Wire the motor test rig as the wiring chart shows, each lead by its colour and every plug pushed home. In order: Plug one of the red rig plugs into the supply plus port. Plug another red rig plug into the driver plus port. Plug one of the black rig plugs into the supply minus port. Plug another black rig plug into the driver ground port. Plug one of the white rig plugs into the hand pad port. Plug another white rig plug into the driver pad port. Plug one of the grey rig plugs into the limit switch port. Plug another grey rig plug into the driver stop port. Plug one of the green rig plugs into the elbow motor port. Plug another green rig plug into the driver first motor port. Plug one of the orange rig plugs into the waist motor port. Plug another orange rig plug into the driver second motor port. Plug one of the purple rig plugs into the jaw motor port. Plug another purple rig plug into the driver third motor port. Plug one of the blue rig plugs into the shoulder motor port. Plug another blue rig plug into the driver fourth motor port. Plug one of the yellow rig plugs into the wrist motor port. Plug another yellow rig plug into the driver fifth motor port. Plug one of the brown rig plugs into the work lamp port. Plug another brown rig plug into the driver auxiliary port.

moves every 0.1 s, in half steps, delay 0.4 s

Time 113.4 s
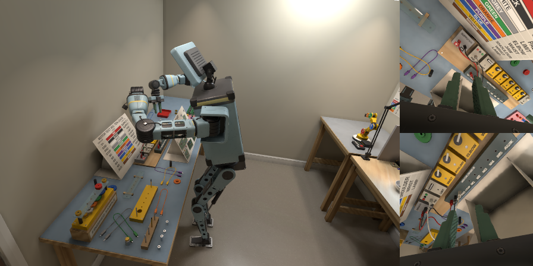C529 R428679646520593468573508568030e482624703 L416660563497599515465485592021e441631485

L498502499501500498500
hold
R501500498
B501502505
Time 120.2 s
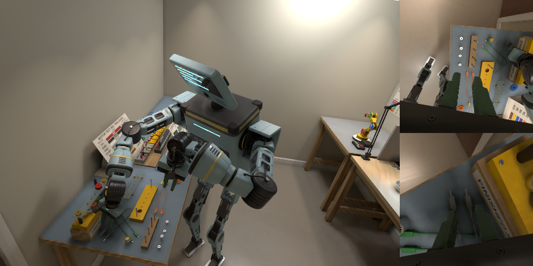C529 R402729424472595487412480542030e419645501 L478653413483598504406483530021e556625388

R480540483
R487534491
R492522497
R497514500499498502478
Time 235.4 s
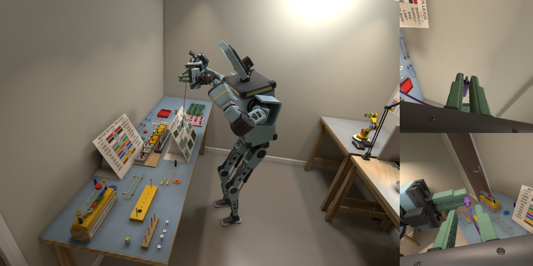C529 R482586589455525414416520550030e497604706 L474590575416520550483402511011e560620497

R484508471
R478510465500498497500
R480508466498498496500
R484506471498498499500
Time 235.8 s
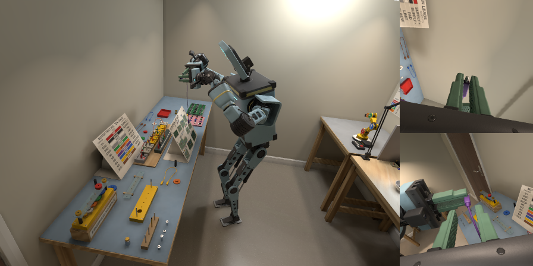C529 R481586588455525414416521550030e497604704 L474590575416520550483402511011e560620497

R488504482
R494502491500500500470
hold
hold
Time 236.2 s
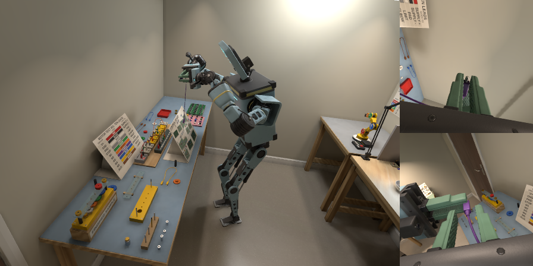C529 R477588581457525413416523548030e495606698 L473590575416520550483402511011e560620497

R500500500
L500500500500500500521
hold
hold
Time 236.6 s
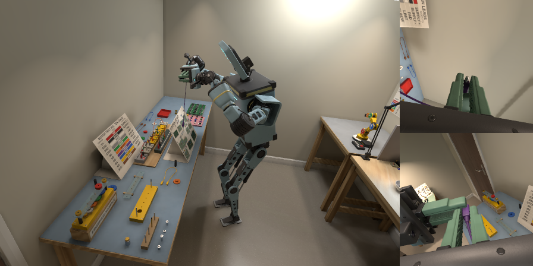C529 R476589579457525413415523548011e495606697 L474590575416520550483402511011e560620497

hold
L501500498
L509498494
L522496486501500498500
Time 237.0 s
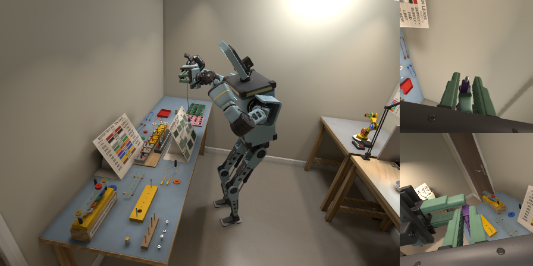C529 R476589579457525413415523548011e495606697 L474590575416520550483402511032e560620497

L535500478501500496500
L541510473500500490500
L537532472501500478500
L527556475503500468500e529500486
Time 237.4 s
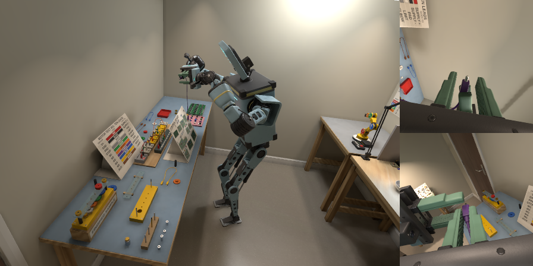C529 R476589579457525413415523548011e495606697 L475590574416520550483402511032e562620495

L513580482504498456500e516502492
L505596486504498449500
L501602488504500446500
L501600488501500447500
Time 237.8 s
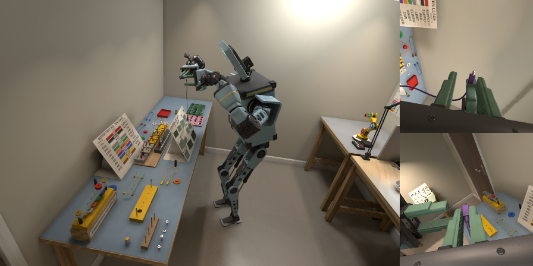C529 R476589579457524413415523548011e495606697 L483594569418530550471405510032e570620492

L502602490501498447500
L504600498504498446500e478510511
L504600515504498446500
L505596531502498448500
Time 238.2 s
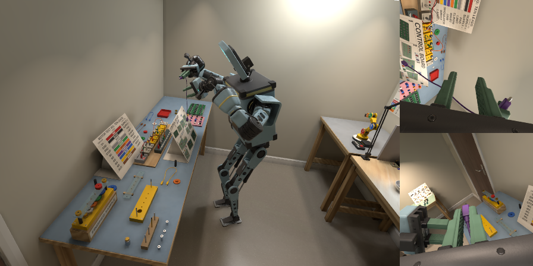C529 R476589579457525413415523548011e495606697 L484614566434556550439421507032e568623492

L508598552501498447500
L507594566502498448500
L506588568503500451500e439520545
L507576559503500458500e447518544
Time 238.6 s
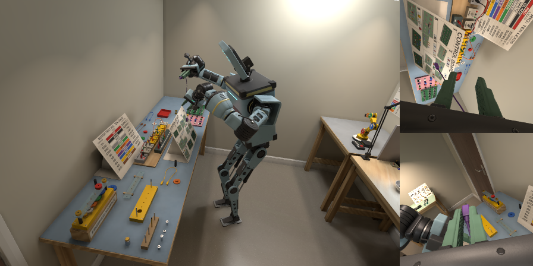C529 R476589579457525413415523548011e495606697 L485636567460576551413451504032e561626496

L506554543500498468500
L504534530502498480500
L501518516502500490500
L499506504500500497500
